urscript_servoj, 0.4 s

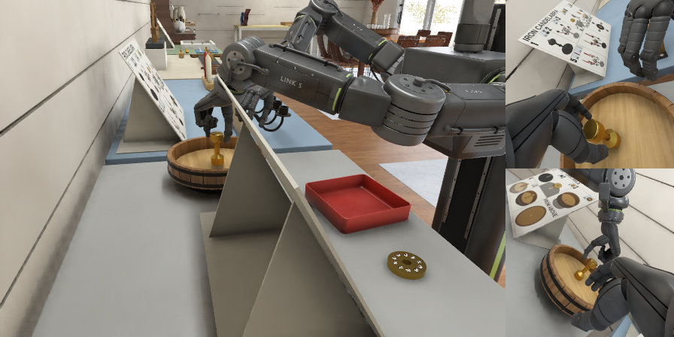R joints -48 138 45 116 58 -19 64, 549 -90 107, 27 21 -94, 74 58 34, 44, tips 13 11 105, 18 67 106, 4 67 105, -11 68 102, -23 70 92. L joints 92 12 -74 55 90 -68 -13, 656 -6 107, 0 0 -100, -58 81 0, 29, tips 13 -11 104, 12 -67 105, 5 -36 62, -9 -34 55, -18 -33 50. Torso joints 542. Base. Camera 758 753 366, -22 -89 -41, -97 23 1
servoj([-0.8311, 2.4002, 0.7825, 2.0226, 1.0092, -0.3276, 1.1128]) # right
rq_move(117) # right
set_thumb([0.013, 0.011, 0.105]) # right
set_index([0.018, 0.067, 0.106]) # right
set_middle([0.004, 0.067, 0.105]) # right
set_ring([-0.011, 0.068, 0.102]) # right
set_little([-0.023, 0.070, 0.092]) # right
servoj([1.5981, 0.2155, -1.2932, 0.9575, 1.5717, -1.1810, -0.2341]) # left
rq_move(165) # left
set_thumb([0.013, -0.011, 0.104]) # left
set_index([0.012, -0.067, 0.105]) # left
set_middle([0.005, -0.036, 0.062]) # left
set_ring([-0.009, -0.034, 0.055]) # left
set_little([-0.018, -0.033, 0.050]) # left
set_torso([0.542])
set_base([0.000, 0.000, 0.0000])

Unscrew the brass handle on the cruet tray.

rq_move(116) # right
set_thumb([0.012, 0.011, 0.105]) # right
set_index([0.018, 0.068, 0.105]) # right
set_middle([0.004, 0.068, 0.105]) # right
set_ring([-0.010, 0.067, 0.102]) # right
servoj([1.5963, 0.2147, -1.2918, 0.9546, 1.5735, -1.1801, -0.2395]) # left
rq_move(188) # left
set_thumb([0.013, -0.016, 0.104]) # left
set_index([0.012, -0.062, 0.105]) # left
set_little([-0.017, -0.033, 0.049]) # left
